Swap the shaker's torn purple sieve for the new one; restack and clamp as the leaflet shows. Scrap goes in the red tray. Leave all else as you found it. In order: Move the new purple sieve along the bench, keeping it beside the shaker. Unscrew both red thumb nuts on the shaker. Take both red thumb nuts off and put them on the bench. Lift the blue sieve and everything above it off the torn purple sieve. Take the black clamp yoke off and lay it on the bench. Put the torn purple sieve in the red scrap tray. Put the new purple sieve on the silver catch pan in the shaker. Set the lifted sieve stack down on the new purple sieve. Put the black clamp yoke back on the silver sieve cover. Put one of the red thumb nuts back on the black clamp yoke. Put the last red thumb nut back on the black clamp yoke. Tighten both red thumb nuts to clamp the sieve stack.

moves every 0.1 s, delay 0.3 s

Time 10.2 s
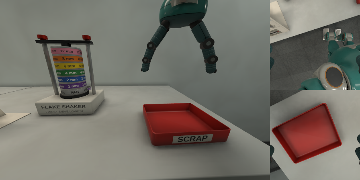C516 R525499306500600500405500532126t500425646i512574647m488574647e590450271 L440438277500600499595499468126t500575645i512426647m488426647e385410238 E519516

hold
E510499
E535497
E566495
E589494
E592493
E573495
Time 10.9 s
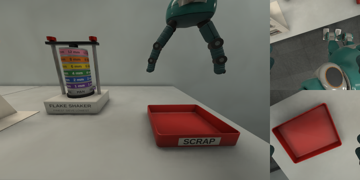C516 R535500303500600500410500543126t500425646i512574647m488574647e595450260 L447438284500600499590499457126t500575645i512426647m488426647e388410252 E525516

hold
hold
hold
hold
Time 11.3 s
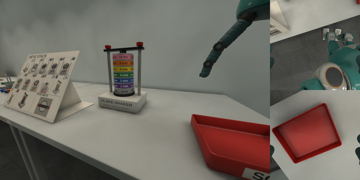C514 R559500287500600500429500570126t500425646i512574647m488574647e601451227 L469439298500600499571499430126t500575645i512426647m488426647e403411287 E544514

hold
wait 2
R510502498502498499500t500505500i500495500m500495500 Lt500492500i500508500m500508500
R521505496505496497500 Lt500488500i500512500m500512500
R533508493508494496500t500504500i500496500m500496500 Lt500489500i500511500m500511500
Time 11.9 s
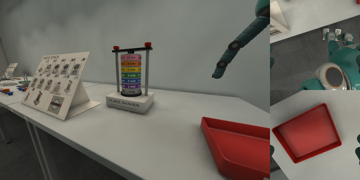C514 R560500286500600500430500572126t500425646i512574647m488574647e601451225 L471439299500600499570499428126t500575645i512426647m488426647e404411289 E546514

R541509491509492495500t500504500i500497500m500497500 Lt500491500i500511500m500511500
R545510490510491494500t500502501 Lt500493500i500511500m500511500
R547510490511491494500t500508503i500493502m500493502 Lt500494500i500511500m500511500
R548511490511491494500t500501500i500499500m500499500 Lt500494500i500511500m500511500
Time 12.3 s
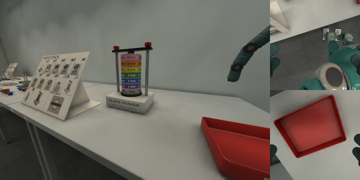C514 R568502284504600507427498568121t500430646i512569647m488569647e606452218 L471439299500600499570499428110t500564646i512437647m488437647e404411289 E546514

R548511490511491494500t500508501i500494501m500494501e513506454 Lt500494500i500511500m500511500
R547511490511491494500t500497498i500502499m500502499 Lt500493500i500511500m500511500
R547511490511491493500t500503500i500497500m500497500 Lt500492500i500511500m500511500
R548511490511491493500t500495498i500504499m500503499 Lt500491500i500512500m500512500
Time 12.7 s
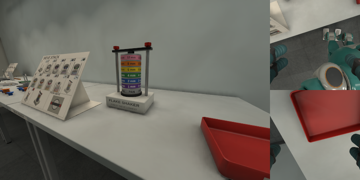C514 R588507280510597523418495557111t500436648i512564648m488564648e614457200 L471439299500600499570499428089t500556646i512450647m488450647e404411289 E546514

R548511490511491494500i500503499m500503499 Lt500491500i500510500m500510500
R548511490511491494500 Lt500491500i500505500m500505500
R547511490511491494500 Lt500491500i500504500m500504500
R545510491510492494500 Lt500493500i500501500m500501500
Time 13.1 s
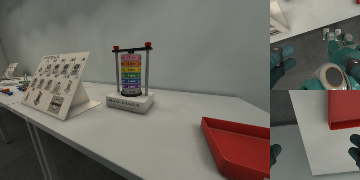C514 R612512276515589542409496542111t500435646i512564647m488563647e618461176 L471439299500600499570499428064t500546646i512465647m488465647e404411289 E546514

R541510492509492494500 Lt500496499i500506499m500506499
R531507494507494496500 Lt500497500i500501500m500501500
R520504496505497497500e498499490 Lt500495499i500503499m500503499
R510502498 Lt500488497i500507498m500507498
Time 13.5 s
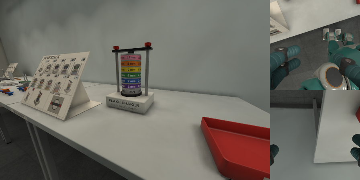C514 R632516272516581557404498529116t500433645i512566647m488566647e616464164 L471439299500600499570499428049t500536646i512469647m488469647e404411289 E546514

Lt500498500i500498500m500498500
R500501500500500500500
Li500495501m500495501
hold
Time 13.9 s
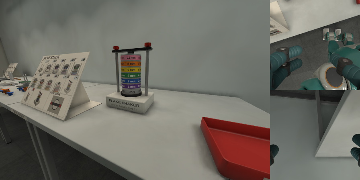C514 R639518270516577562403500525116t500433645i512566647m488566647e616464162 L471439299500600499570499428036t500528644i512475646m488475646e404411289 E546514

L501500500
L503501499498501498500
L505502498496502496500
L508503498494502494500
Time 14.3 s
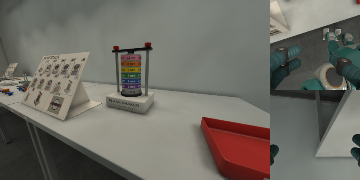C514 R639518270516577562403500525116t500433645i512566647m488566647e616464161 L471439299500600499570499428044t500531646i512470646m488470646e404411289 E546514

L512504497493503492500e498506508
L515504495491504490500e498508509
L518503494488504488500e497510513
L521501493486504486500e498513517
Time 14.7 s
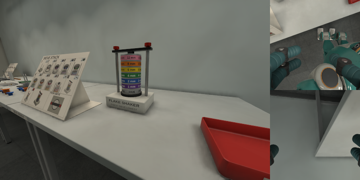C514 R639518270516577562403500525116t500433645i512566647m488566647e616464161 L475440298508599491567488426044t500531646i512470646m488470646e403413292 E546514

L523499491484505484500e498514519
L525496489482505483500e499517521
L527492488480504482500e500519523
L529488489478503481500e501521525
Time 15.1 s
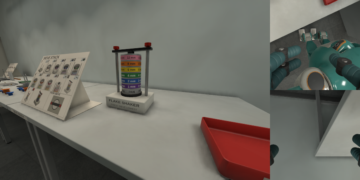C514 R639518270516577562403500525116t500433645i512566647m488566647e616464162 L484440294526592470557460428044t500531646i512470646m488470646e402418299 E546514

L530482490476503479500e503523526
L531477491473502479500e505525528
L531473494471500480500
L531469499470499482500
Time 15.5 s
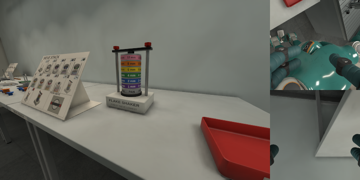C514 R639518271516576562403500525116t500433645i512566647m488566647e616464161 L497434288546567443537426443044t500531646i512470646m488470646e403426309 E546514

L532467504467498483500
L533466511465496485500
L535467517463495489500e521528526
L538470523462494493500e525527525
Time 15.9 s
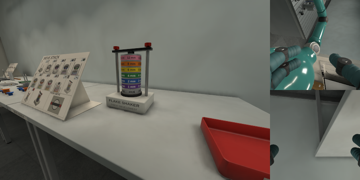C514 R639518270516577562403500525116t500433645i512566647m488566647e616464161 L510420286559521422514402484044t500531646i512470646m488470646e408439322 E546514

L541476528462494498500e528526523
L544483532461493503500e530524520
L549490534461492508500e532522519
L553498534463492512500e533516515
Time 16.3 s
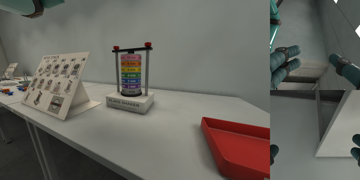C514 R639518271516577562403500525116t500433645i512566647m488566647e616464162 L527406295566473429503408538044t500531646i512470646m488470646e419450333 E546514

L555505533467491515500e535510512
L558513533470490519500e535507510
L556520531475489521500e533503508
L552523529480487523500e532494504
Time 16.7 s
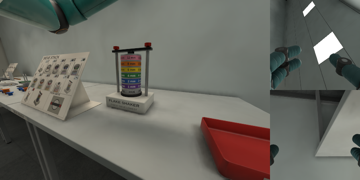C514 R639518270516576562403500525116t500433645i512566647m488566647e616464161 L547404308577455454509437577044t500531646i512470646m488470646e430457339 E546514

L547528528485486526500e529490502
L539527526491485526500e527485500
L532534525495486528500e523484499
L523530523498487529500e523476496
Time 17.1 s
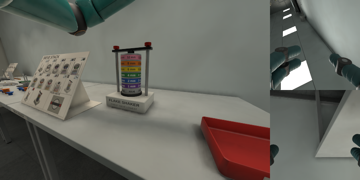C514 R639518270516576562403500525116t500433645i512566647m488566647e616465161 L571414321594473482509469595044t500531646i512470646m488470646e445458342 E546514

L514529519500489530500e521473494
L506528514502491530500e519473493
Re500500499 L499528509503493531500e518474492
L492526504504496531500e518474490
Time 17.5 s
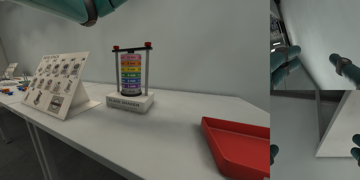C514 R639518271516576562403500525116t500433645i512566647m488566647e616464161 L584428331599513502502477597044t500531646i512470646m488470646e455450341 E546514

L486520500504499531500e517472488
L483516496504501531500e519474487
L481513494505504530500e521475486
L483512494506509530500e524477484
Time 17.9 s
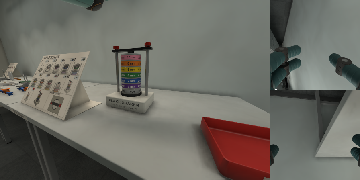C514 R639518271516577562403500525116t500433645i512566647m488566647e616464162 L581442334580559512507472596044t500531646i512470646m488470646e465436337 E546514

L487510494506513529500e528480482
L493509493506516526500e532486482
L499507493505517521500e532489482
L504509494504517517500
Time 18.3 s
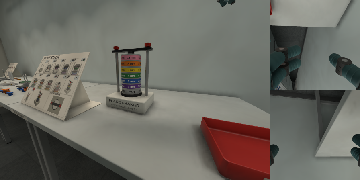C514 R639518270516577562403500525116t500433645i512566647m488566647e616464162 L573447333553584511527471592044t500531646i512470646m488470646e472428332 E546514

L506510495503517514500
L507510495502517512500
L507510494502516510500
L507509493501515509500e522500485
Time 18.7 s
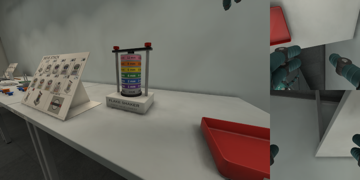C514 R639518270516577562403500525116t500433645i512566647m488566647e616464162 L572451330526596507560479577044t500531646i512470646m488470646e488424323 E546514

L506508493500513509500e521499483
L505506493500512507500
L504507494500512506500
L503506495500511505500
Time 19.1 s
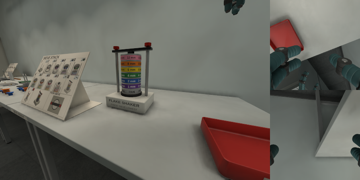C514 R639518270516577562403500525116t500433645i512566647m488566647e616464162 L575454327514599504577487563044t500531646i512470646m488470646e496425319 E546514

L502505494499509505500
L502503494499507504500
L502503496499506503500
L501502497500504502500
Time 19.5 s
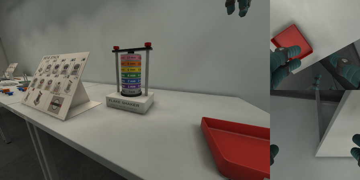C514 R639518271516577562403500525116t500433645i512566647m488566647e616464162 L576457324504600501588496548044t500531646i512470646m488470646e505426312 E546514

L500502498500503502500
hold
hold
L500500500
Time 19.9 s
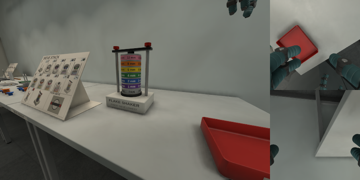C514 R639518271516577562403500525116t500433645i512566647m488566647e616464162 L576457323500600500591500542044t500531646i512470646m488470646e508427310 E546514

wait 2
B501500503
B502501510
B505502521
R500500501 B508504533
B511505545
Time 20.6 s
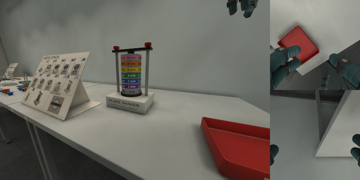C514 R639518271516576562403500525116t500433645i512566647m488566647e616464162 L576458323500600500591500541044t500531646i512470646m488470646e508427310 E546514

B513506554
B514507561
B515508568
B517509574
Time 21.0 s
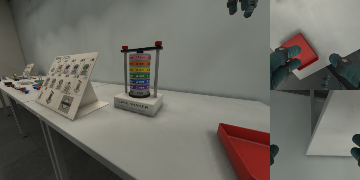C514 R639518270516576562403500525116t500433645i512566647m488566647e616464162 L576458323500600500591500541044t500531646i512470646m488470646e508427310 E546514

B518509578
B518510580
B518510578
B518509577
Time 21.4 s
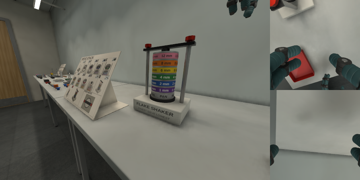C514 R639518271516577562403500525116t500433645i512566647m488566647e618464167 L576457323500600500591500541044t500531646i512470646m488470646e505427312 E546514

B517508573
B516508568
B514507562
B512506553
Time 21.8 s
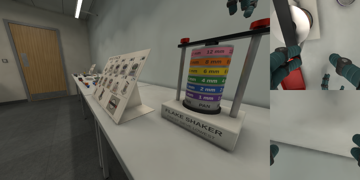C514 R639518271516577562403500525116t500433645i512566647m488566647e616464162 L576458323500600500591500541044t500531646i512470646m488470646e508427310 E546514

B510505543
B508504533
B505502523
B502501511
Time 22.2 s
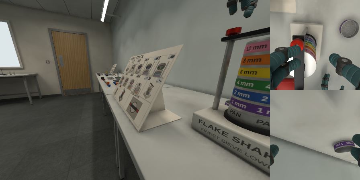C514 R639518271516577562403500525116t500433645i512566647m488566647e617464164 L576458323500600500591500541044t500531646i512470646m488470646e507427311 E546514

hold
hold
hold
hold
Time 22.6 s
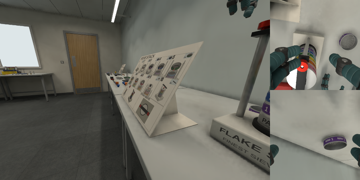C514 R639518271516577562403500525116t500433645i512566647m488566647e616464161 L576458323500600500591500541044t500531646i512470646m488470646e508427310 E546514

hold
hold
hold
E490500
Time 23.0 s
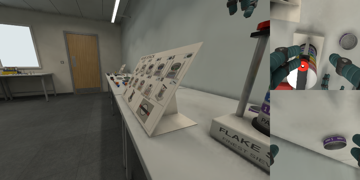C514 R639518271516577562403500525116t500433645i512566647m488566647e616464161 L576458323500600500591500541044t500531646i512470646m488470646e508427310 E546514

E466500
E433500
E400500
E375500
E360500
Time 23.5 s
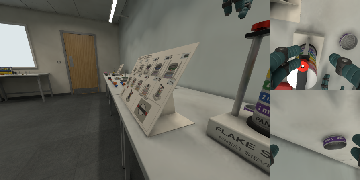C514 R637518276513577563402500521116t500433645i512566647m488566647e619464167 L572458326500600500589500545044t500531646i512470646m488470646e504427310 E543514

E358500
E369500
E393500
E427500
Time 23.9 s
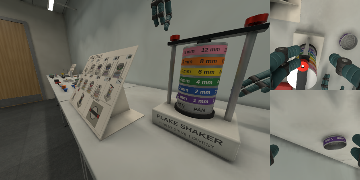C514 R589518341478577561406500466116t500433645i512566647m488566647e632464238 L508458348500600500552500586044t500531646i512470646m488470646e459427299 E511514

hold
hold
hold
hold
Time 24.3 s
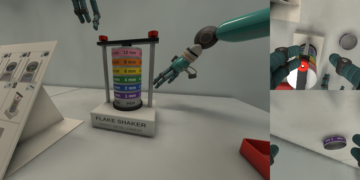C514 R531518368454577545430500429116t500433645i512566647m488566647e613464293 L454458340500600500510500599044t500531646i512470646m488470646e431427274 E486514

hold
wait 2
R491503503500499500500
R482506506500497500500
R471509510500496501500
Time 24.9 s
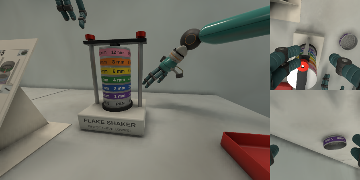C514 R526518369453577544432500426116t500433645i512566647m488566647e611464297 L450458338500600500507500600044t500531646i512470646m488470646e429427272 E484514

R464511513501495501500
R459513514501494501500
R458513514501494501500
R458513514501494501500
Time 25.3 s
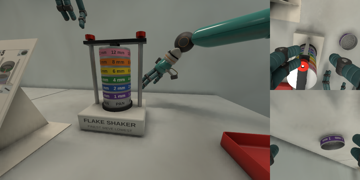C514 R517521372450576541436499423116t500433645i512566647m488566647e602469303 L450458338500600500507500600044t500531646i512470646m488470646e429427272 E484514

R457513514501494501500
R460513514501495501500
R465511512501496501500e464509509
R475508509501497501500
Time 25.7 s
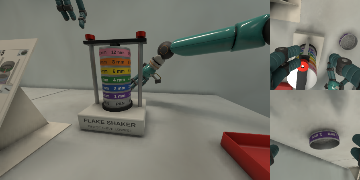C514 R498527378445575537443500418116t500433645i512566647m488566647e586477311 L450458338500600500507500600044t500531646i512470646m488470646e429427272 E484514

R484505506501498501500
R492503503501499500500
hold
R500499500500500500500
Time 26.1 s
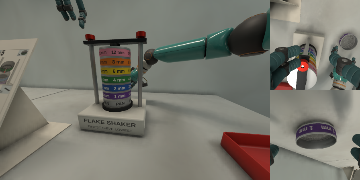C514 R485531382442574534448499414116t500433645i512566647m488566647e573480313 L450458338500600500507500600044t500531646i512470646m488470646e429427272 E484514

hold
hold
R495506503
R489511506
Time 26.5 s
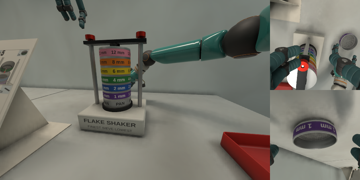C514 R484531383442574534449500414116t500433645i512566647m488566647e572480313 L450458338500600500507500600044t500531646i512470646m488470646e429427272 E484514

R485514508
R485513509
R486512508
R487512507
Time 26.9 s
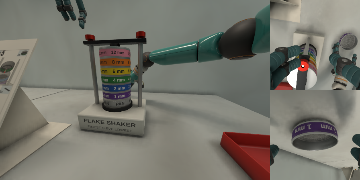C514 R481535385442574534449500414116t500433645i512566647m488566647e567483314 L450458338500600500507500600044t500531646i512470646m488470646e429427272 E484514

R489511507
R491509506
R495505504
hold
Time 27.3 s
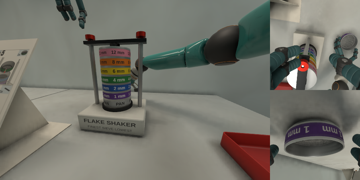C514 R475539388442574534449499414116t500433645i512566647m488566647e559485313 L450458338500600500507500600044t500531646i512470646m488470646e429427272 E484514

hold
hold
Rt500506500i500496500m500496500
Rt500507500i500495500m500495500
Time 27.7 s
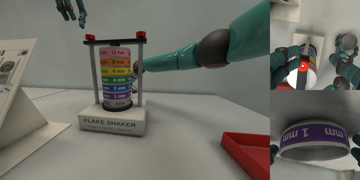C514 R473542389442574534449500414116t500433645i512566647m488566647e554487313 L450458338500600500507500600044t500531646i512470646m488470646e429427272 E484514

Ri500495500
Ri500496500m500496500
Ri500496500m500495500
Rt500501500i500495500
Rt500502500i500495500m500495500
Rt500503500i500495500m500495500
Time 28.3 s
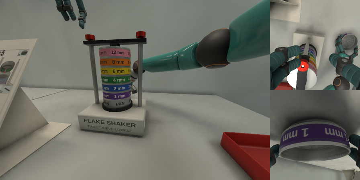C514 R473542389442574534449500414102t500440645i512559647m488559647e554487313 L450458338500600500507500600044t500531646i512470646m488470646e429427272 E484514

Rt500504500i500495500m500495500
Rt500499500i500501500m500495500
Rt500507501i500494501m500494501
Rt500517501i500487501m500488501
R500498500t500526500i500481500m500483500
R500490500m500483500
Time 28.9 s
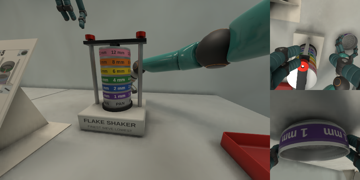C514 R473542389442574534449500414095t500442646i512554647m488553647e554487313 L450458338500600500507500600044t500531646i512470646m488470646e429427272 E484514

R501480500t500526499i500480499m500481499
R506474499500502500500
R514476498500505500500
R528484496500509500500e536484502
R540495495500513500500e545485498
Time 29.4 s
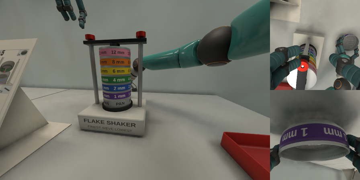C514 R473536389442574534449500414092t500443646i512553647m488552647e557483314 L450458338500600500507500600044t500531646i512470646m488470646e429427272 E484514

R547500494500515500500
R548501493499515500500
R548502494499516500500
R547502494499516500500
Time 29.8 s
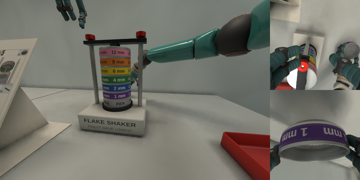C514 R484531388447574542438501421092t500443646i512553647m488552647e570478314 L450458338500600500507500600044t500531646i512470646m488470646e429427272 E484514

R547502494500516500500
R546501495500515500500
R544501495499515500500
R540501495499513500500
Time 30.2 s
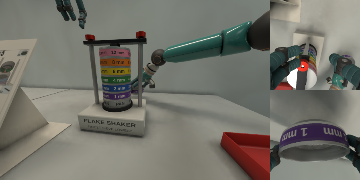C514 R508532385460574554420500440092t500443646i512553647m488552647e591475308 L450458338500600500507500600044t500531646i512470646m488470646e429427272 E484514

R529502496500510500500
R519501498500507500500
R509500499
hold
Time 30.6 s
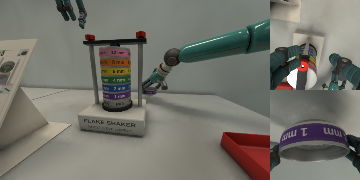C514 R526532383472574561409500458092t500443646i512553647m488552647e601474303 L450458338500600500507500600044t500531646i512470646m488470646e429427272 E484514

R500500500
hold
B500500499
B497504494
B493512484
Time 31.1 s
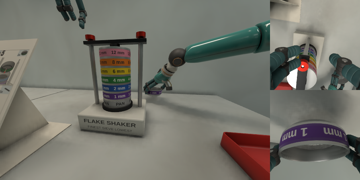C514 R530532383475574562407500462092t500443646i512553647m488552647e603473302 L450458338500600500507500600044t500531646i512470646m488470646e429427272 E484514

B488520473
B485527465
B483531460
B483532458
